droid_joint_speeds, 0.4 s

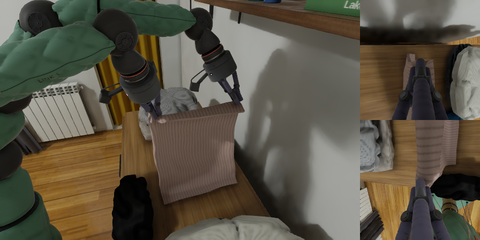R joints -64 76 -5 25 3 83 -11, 333 496 349, -5 36 -93, 96 -23 -14, 6. L joints 44 14 7 65 3 53 24, 508 681 347, 50 15 -85, 84 -30 45, 7. Torso joints 201. Camera 632 164 645, -44 67 -59, 85 53 -3

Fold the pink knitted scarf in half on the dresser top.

[-0.16, 0.06, 0.16, 0.08, 0.03, -0.36, 0.13, 0.95, 0.34, 0.05, 0.08, 0.05, 0.31, -0.13, -0.47, 0.95, 0.000]
